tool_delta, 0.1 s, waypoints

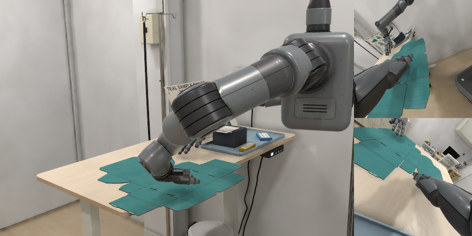R 84 496 1628, 2 100 -1, -75 1 -66, 29, tips 58 103 74, 33 143 96, 6 153 101, -22 145 97. L -6 502 1123, 8 99 11, -34 13 -93, 28, tips 58 -103 74, 33 -143 96, 6 -153 101, -22 -144 97. Base. Camera 1392, -1 21 98, 100 3 0

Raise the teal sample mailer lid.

R494499515499499497499t502500500i500499501m500500500r500500500 L515497521507500510499t500500500i500500500m500500500r500500500 B500500500
